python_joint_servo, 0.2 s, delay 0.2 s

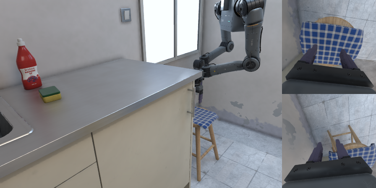R joints -20 14 -30 104 -9 -79 -3, 240 -121 570, 0 0 -100, -71 71 0, 44. L joints -14 1 -29 92 29 -78 45, 301 98 555, 0 0 -100, -70 71 0, 75. Torso joints 356. Base. Camera 612 1512 1203, 7 -92 -38, -100 -5 -7
right.servo_j([-0.348, 0.251, -0.523, 1.808, -0.163, -1.379, -0.051])
right.gripper.move(0.044)
left.servo_j([-0.237, 0.014, -0.498, 1.602, 0.498, -1.358, 0.778])
left.gripper.move(0.075)
torso.move(0.356)
base.move(0.000, 0.000, 0.000)

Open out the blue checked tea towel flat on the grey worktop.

right.servo_j([-0.347, 0.250, -0.530, 1.806, -0.160, -1.378, -0.048])
left.servo_j([-0.240, 0.019, -0.496, 1.606, 0.499, -1.359, 0.777])
base.move(0.016, -0.031, 0.061)
